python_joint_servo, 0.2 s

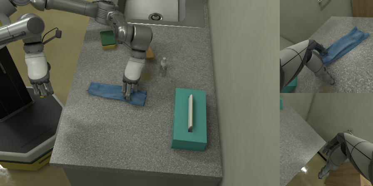R joints 113 25 -81 86 -100 101 -69, 561 85 157, 1 -1 -100, 87 -50 1, 58, tips 8 -12 132, 25 62 135, 7 61 135, -11 62 132. L joints 39 58 -14 96 86 -82 -26, 660 380 17, 1 0 -100, -56 83 -1, 90, tips 9 10 133, 25 -96 135, 6 -96 135, -11 -37 113. Torso joints 649. Camera 1247 -91 1003, -44 40 -81, 65 76 2
right.servo_j([1.971, 0.433, -1.407, 1.505, -1.750, 1.757, -1.201])
right.gripper.move(0.058)
right.move_thumb(0.008, -0.012, 0.132)
right.move_index(0.025, 0.062, 0.135)
right.move_middle(0.007, 0.061, 0.135)
right.move_ring(-0.011, 0.062, 0.132)
left.servo_j([0.675, 1.021, -0.250, 1.683, 1.502, -1.439, -0.455])
left.gripper.move(0.090)
left.move_thumb(0.009, 0.010, 0.133)
left.move_index(0.025, -0.096, 0.135)
left.move_middle(0.006, -0.096, 0.135)
left.move_ring(-0.011, -0.037, 0.113)
torso.move(0.649)

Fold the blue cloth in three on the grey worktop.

right.servo_j([1.971, 0.432, -1.407, 1.502, -1.750, 1.756, -1.204])
right.move_thumb(0.009, -0.013, 0.133)
left.servo_j([0.678, 1.019, -0.259, 1.679, 1.497, -1.445, -0.455])
left.gripper.move(0.091)
left.move_thumb(0.008, 0.010, 0.133)
left.move_index(0.024, -0.097, 0.135)
left.move_middle(0.006, -0.097, 0.136)
left.move_ring(-0.011, -0.036, 0.109)
